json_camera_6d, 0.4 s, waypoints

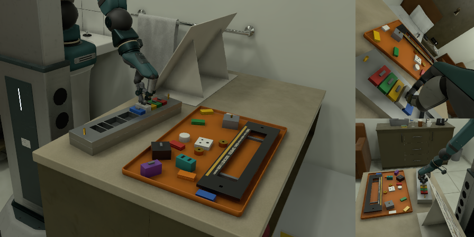R -102 -56 1045, -14 93 33, 78 31 -55, 0, tips 16 39 123, 17 53 124, 6 44 72. Base. Camera 475, 6 -90 -43
{"arm": {"position": [-0.102, -0.056, 1.045], "rotation": [0.614, -0.179, 0.769, 0.777, 0.309, -0.549], "gripper": 0.000, "thumb": [0.016, 0.039, 0.123], "index": [0.017, 0.053, 0.124], "middle": [0.006, 0.044, 0.072]}, "base": [0.000, 0.000, 0.000]}

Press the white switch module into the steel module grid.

{"arm": {"position": [-0.102, -0.056, 1.045], "rotation": [0.613, -0.182, 0.769, 0.778, 0.308, -0.547], "gripper": 0.004, "thumb": [0.015, 0.033, 0.125], "index": [0.015, 0.061, 0.126], "middle": [0.006, 0.044, 0.074]}, "base": [0.000, 0.000, 0.000]}
